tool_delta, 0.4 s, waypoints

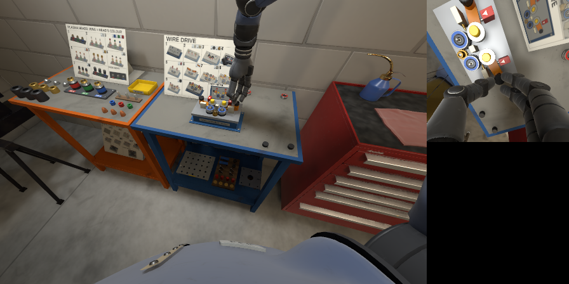R 105 410 590, 0 100 0, 65 0 76, 10, tips 0 -17 177, 15 16 178, -15 15 178. Base. Camera 536, 0 77 63, 100 0 0

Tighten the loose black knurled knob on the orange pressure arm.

R499501510500500466501t500500500i500500500m500500500 B500500500
